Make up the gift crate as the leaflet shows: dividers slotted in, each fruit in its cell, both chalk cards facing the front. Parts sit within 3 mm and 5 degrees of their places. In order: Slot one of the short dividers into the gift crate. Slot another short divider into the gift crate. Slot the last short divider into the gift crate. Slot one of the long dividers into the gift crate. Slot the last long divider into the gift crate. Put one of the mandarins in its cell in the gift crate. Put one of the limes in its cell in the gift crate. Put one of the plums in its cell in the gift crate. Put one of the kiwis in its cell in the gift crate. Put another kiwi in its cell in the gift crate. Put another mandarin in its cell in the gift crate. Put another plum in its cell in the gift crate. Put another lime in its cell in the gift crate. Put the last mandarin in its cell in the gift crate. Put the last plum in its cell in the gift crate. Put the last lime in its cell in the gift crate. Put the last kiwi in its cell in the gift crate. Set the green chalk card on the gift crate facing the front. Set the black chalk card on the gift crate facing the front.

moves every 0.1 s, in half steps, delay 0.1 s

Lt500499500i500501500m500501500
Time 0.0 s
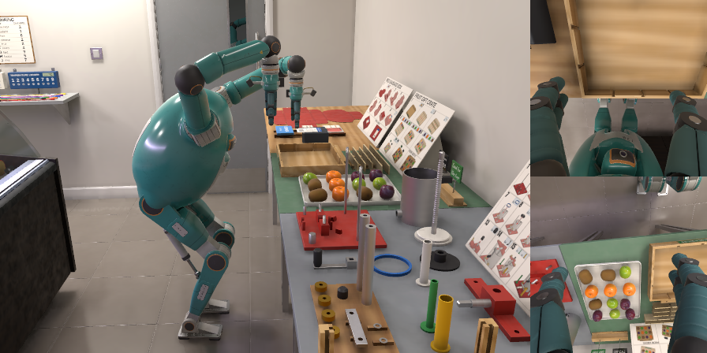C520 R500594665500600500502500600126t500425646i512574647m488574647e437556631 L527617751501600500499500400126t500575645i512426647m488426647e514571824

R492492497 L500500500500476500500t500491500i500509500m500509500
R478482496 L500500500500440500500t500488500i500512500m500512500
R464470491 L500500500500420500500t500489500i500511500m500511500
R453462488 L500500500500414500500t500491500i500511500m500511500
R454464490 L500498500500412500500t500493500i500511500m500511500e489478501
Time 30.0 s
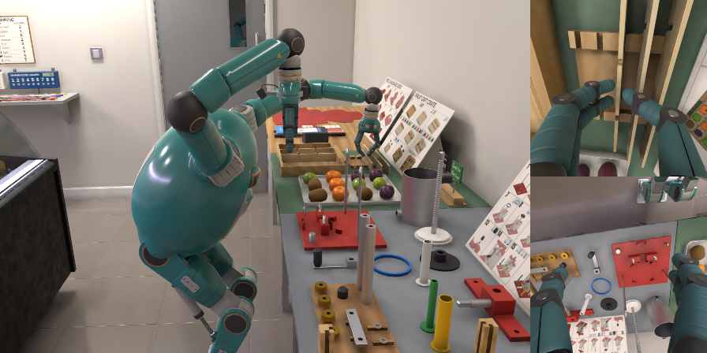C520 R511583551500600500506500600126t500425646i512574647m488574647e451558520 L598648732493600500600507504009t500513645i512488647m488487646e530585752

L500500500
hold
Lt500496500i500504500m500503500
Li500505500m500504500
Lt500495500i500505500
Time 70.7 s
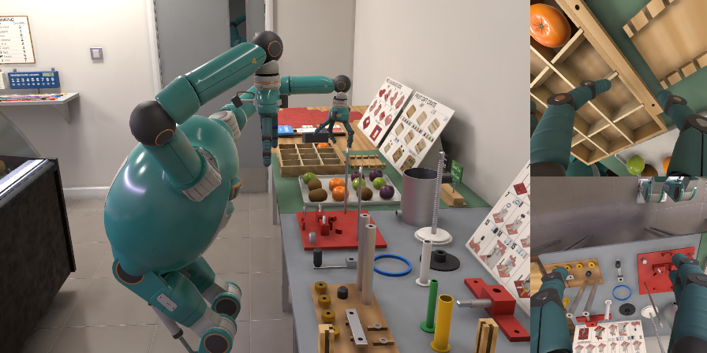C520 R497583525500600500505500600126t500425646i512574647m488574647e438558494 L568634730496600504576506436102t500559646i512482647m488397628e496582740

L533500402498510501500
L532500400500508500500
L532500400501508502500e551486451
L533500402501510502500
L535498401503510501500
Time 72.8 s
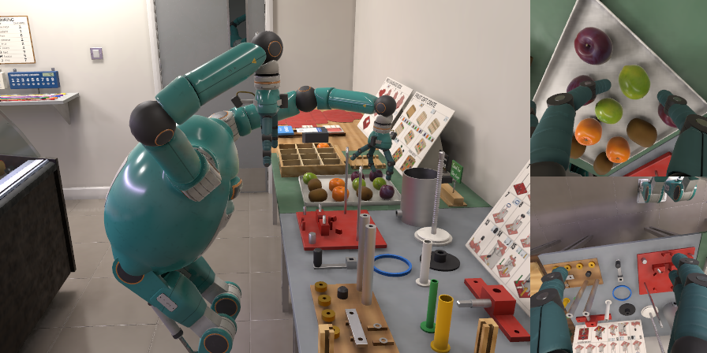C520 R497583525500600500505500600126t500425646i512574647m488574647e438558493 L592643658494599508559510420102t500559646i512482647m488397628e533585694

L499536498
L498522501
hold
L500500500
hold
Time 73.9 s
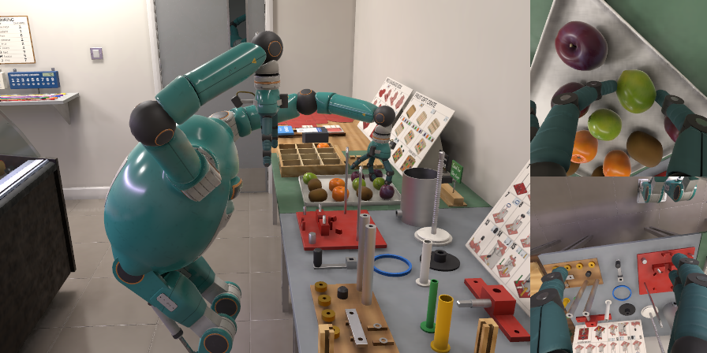C520 R497583525500600500505500600126t500425646i512574647m488574647e438558493 L592650658494599508559510420093t500554646i512491645m488397628e533587694

Li500511495
Li500511495
Lt500494500i500511495
Li500510495
hold
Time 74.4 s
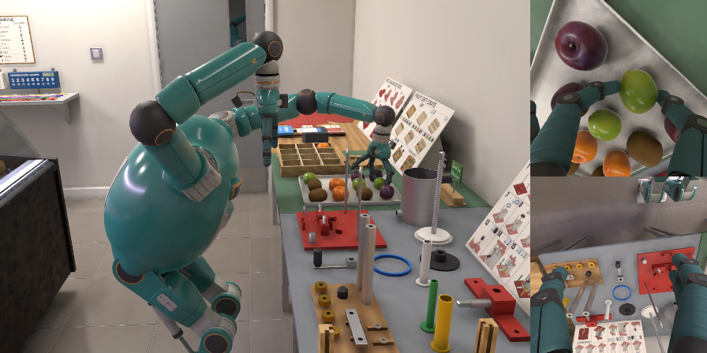C520 R497583525500600500505500600126t500425646i512574647m488574647e438558493 L592650658494599508559510420092t500556645i512495643m488397628e533587694

hold
L500492500
L500480500
L500460500
L499444503
L489432514500496500500
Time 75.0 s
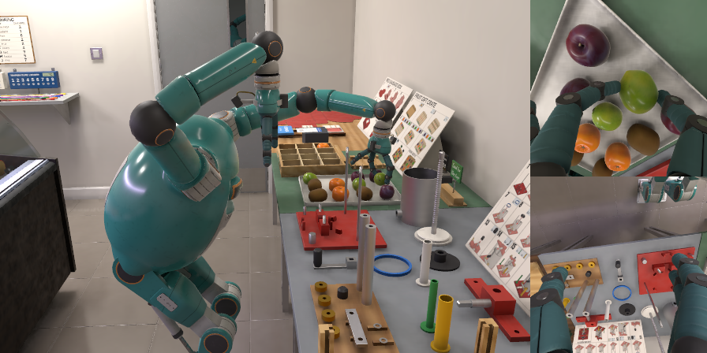C520 R497583525500600500505500600126t500425646i512574647m488574647e438558493 L591643658494600508559510420092t500556645i512495643m488397628e533585694

L477430530500492500500
L460456554500484500500
L447486572500480500500
L443500581500478500500
L442502579501478502500
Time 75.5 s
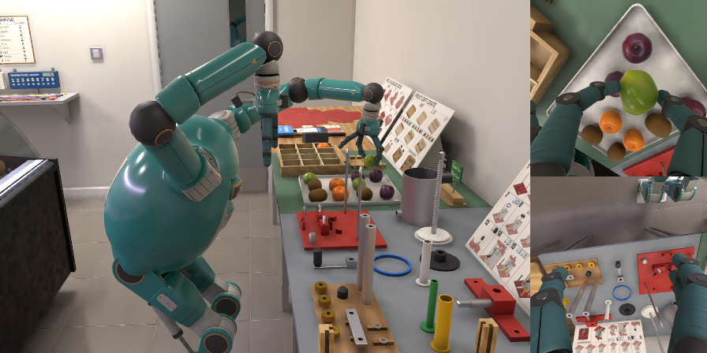C520 R497583525500600500505500600126t500425646i512574647m488574647e438558493 L582632671494600507568509428092t500556645i512495643m488397628e526578707

L440502580499478503500
L440502580499478503500e436496573
L440500580500478500500
L440500580500478500500
L443504577501480502500
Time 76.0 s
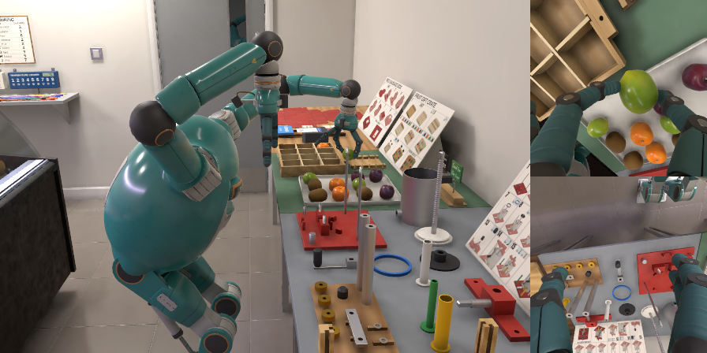C520 R497583525500600500505500600126t500425646i512574647m488574647e438558493 L566633693493600506582509444092t500556645i512495643m488397628e509577728

L450508569501482502500
L465516550501486502500
L477524530
L490518512
hold
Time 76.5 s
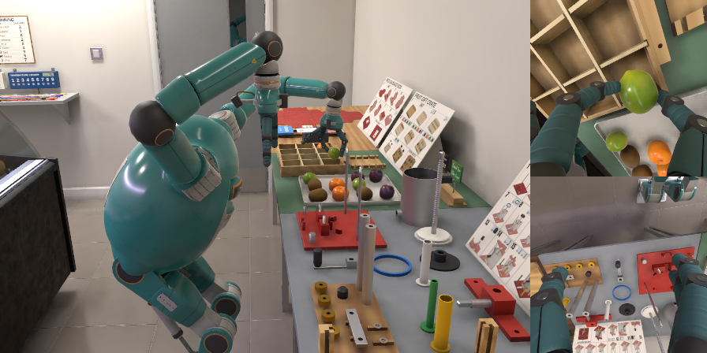C520 R497583525500600500505500600126t500425646i512574647m488574647e438558493 L555637708491599505588510454092t500556645i512495643m488397628e495580740

hold
L496518502500504500500
L496536505500508500500
L496542505500508500500
L498540501
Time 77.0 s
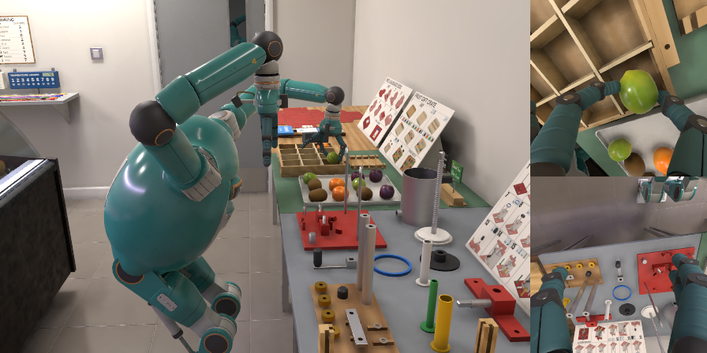C520 R497583525500600500505500600126t500425646i512574647m488574647e438558493 L555642708491599506586510451092t500556645i512495643m488397628e495582741

L500532500
L500522500
L500512500
hold
hold
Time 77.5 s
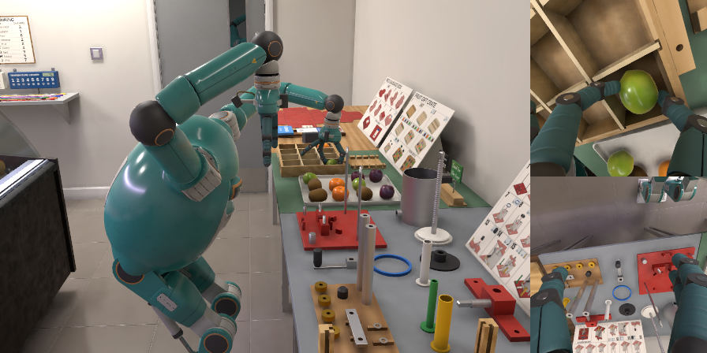C520 R497583525500600500505500600126t500425646i512574647m488574647e438558493 L555649708491599506586510450092t500556645i512495643m488397628e495583741

Lt500505500i500491503
Lt500506500i500489504
Lt500507499i500488504
Lt500508499i500488504
Lt500511498i500488504
Lt500512497i500488504
Lt500514496
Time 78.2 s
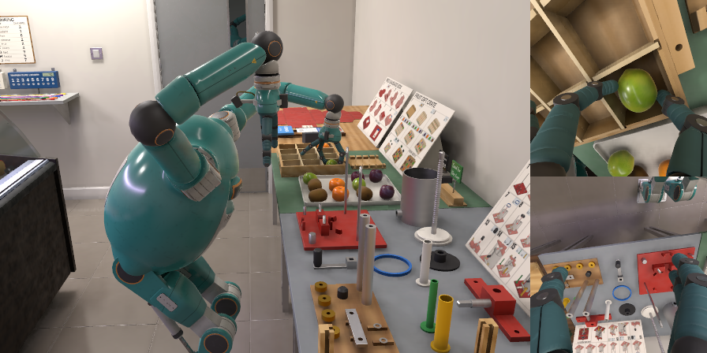C520 R497583525500600500505500600126t500425646i512574647m488574647e438558493 L554648708491599506586511449096t500557646i512492645m488397628e495583741

Lt500516496
Lt500516496
L502502499497498499500t500516496
Lt500516495i500488504
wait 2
L504500498i500488504
L504496498t500514496
L502484499t500513496
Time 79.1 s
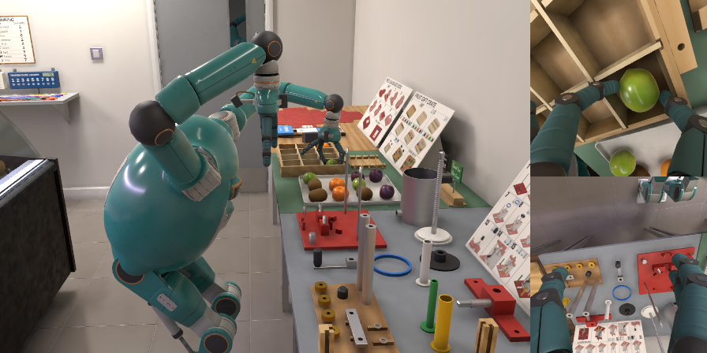C520 R497583525500600500505500600126t500425646i512574647m488574647e438558493 L554648709491599505585511449098t500560645i512493644m488397628e495583741

L499472503t500510498
L499450503t500506499i500490502
L500436500t500501501i500491501e494482496
L500452500t500494503i500502499
L500474500t500492503i500506499
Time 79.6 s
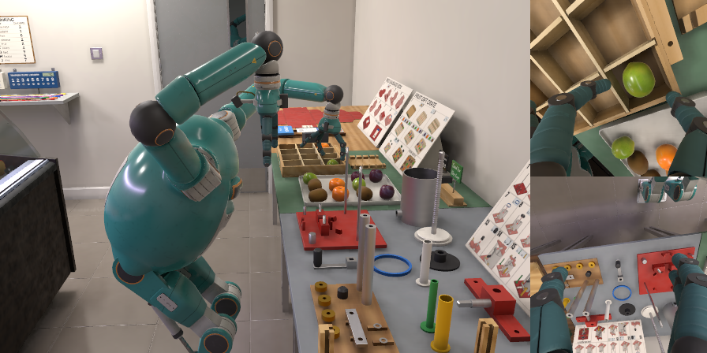C520 R497583525500600500506500600126t500425646i512574647m488574647e438558493 L554638709491600505586510450112t500569643i512482648m488397628e493581741

L500490500i500507499
L500496500
hold
hold
Lt500496500i500494500
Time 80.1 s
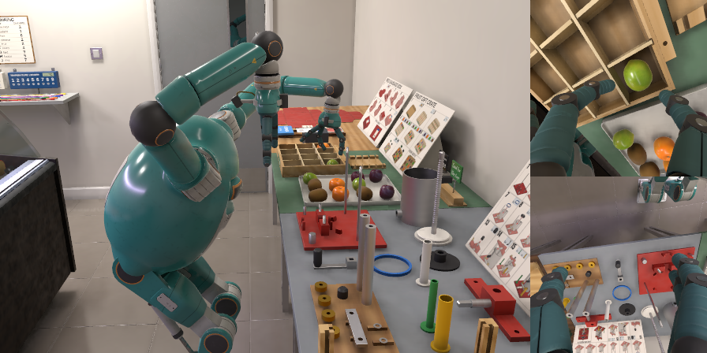C520 R497583525500600500506500600126t500425646i512574647m488574647e438558494 L554634709491600505586510450102t500561646i512488646m488397628e493580741

Lt500487502
Lt500487502i500493500
Lt500488501i500492500
Lt500492500i500492500
Li500492500
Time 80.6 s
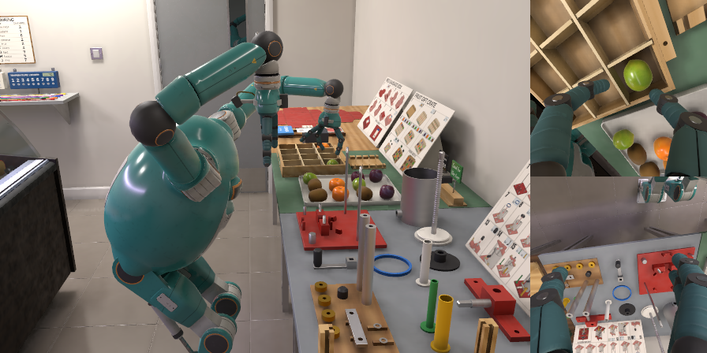C520 R497583525500600500505500600126t500425646i512574647m488574647e438558494 L554634709491600505586510450092t500546647i512478646m488397628e493580741

Lt500495499i500491500
Lt500496499i500491500
Lt500496499i500491500
Lt500496499i500491500
Lt500496499i500494500
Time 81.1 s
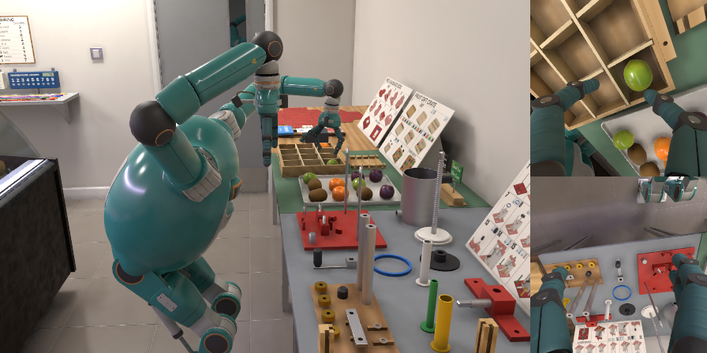C520 R497583525500600500505500600126t500425646i512574647m488574647e438558494 L554634709491600505586510450092t500541646i512467647m488397628e493580741

Lt500496498
L501500497
L511500483t500498499
L522500464499502498500
L533500442
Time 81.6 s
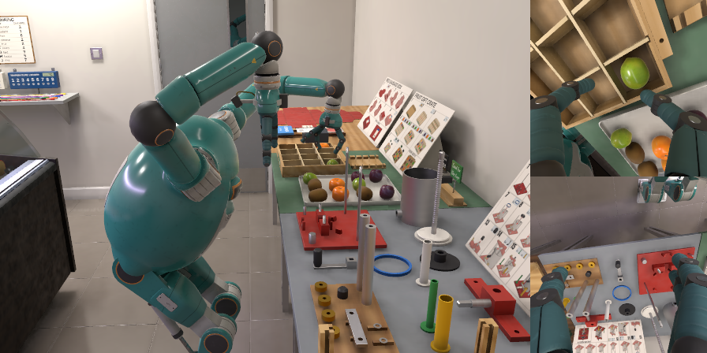C520 R497583525500600500505500600126t500425646i512574647m488574647e438558494 L555634706491600504586510450089t500536644i512463647m488397628e495580740

L542500429498502496500
L545500421
L546500418498502496500e557488448
L549500416497502495500e555488445
L547500417497502495500
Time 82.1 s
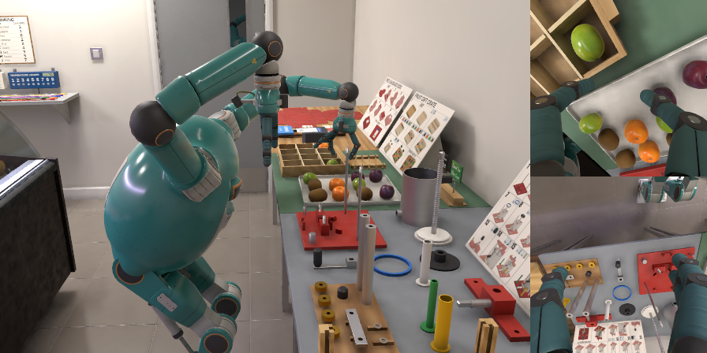C520 R497583525500600500505500600126t500425646i512574647m488574647e438558494 L567634685494600503585507448089t500536644i512463647m488397628e509578729

L544510423498500496500
L540520430498500496500
L529526451498502496500
L517526471
L507516487
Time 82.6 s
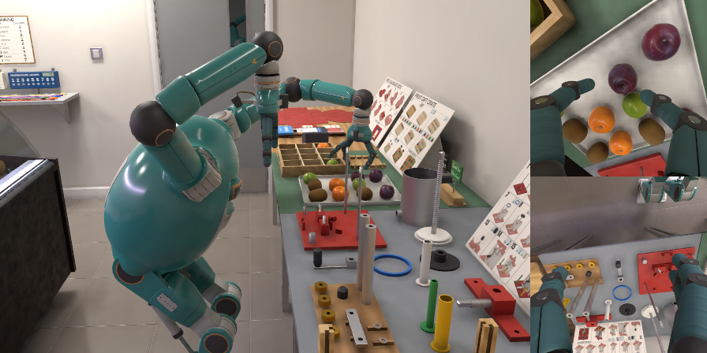C520 R497583525500600500505500600126t500425646i512574647m488574647e438558494 L578639667497600502585503447089t500536644i512463647m488397628e522579714

hold
hold
hold
L501522502
L501542502
L501544502
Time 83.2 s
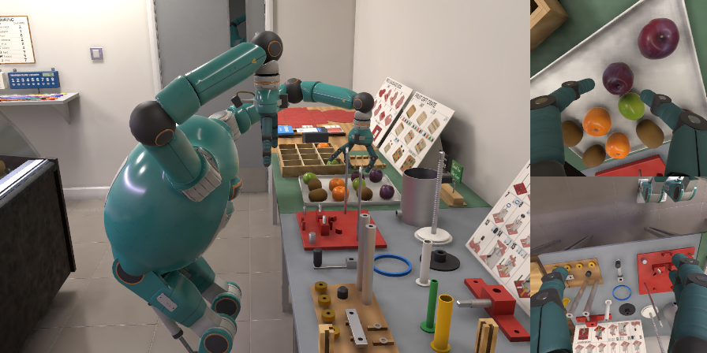C520 R497583525500600500505500600126t500425646i512574647m488574647e438558494 L578642667497600502585503447089t500536644i512463647m488397628e523580714

L500536500
L500520500
L500506500
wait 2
Lt500493500i500508501
Li500507501
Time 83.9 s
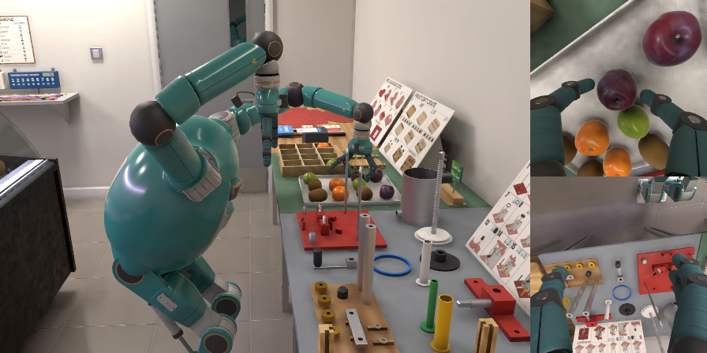C520 R497583525500600500505500600126t500425646i512574647m488574647e438558494 L578650667497600502585503447089t500536644i512463647m488397628e523583714

Li500507501
Li500508501
Lt500497499
Lt500496498i500508500
Li500509499
